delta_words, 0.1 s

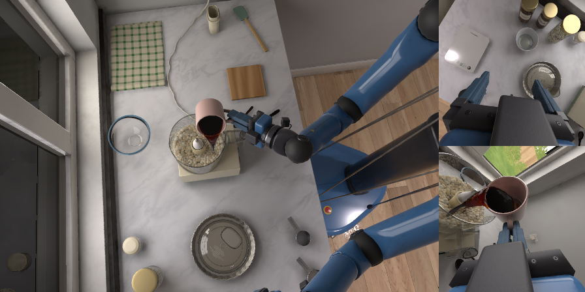R 38 918 362, -78 31 54, -5 -90 44, 10. L 108 971 -189, -36 91 -21, -50 0 87, 94. Camera 1264, 0 96 28, 100 0 0

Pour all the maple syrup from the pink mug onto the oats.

R right 2 down 1 near 3 tipaway 5 tipleft 1 close 10 L right 0
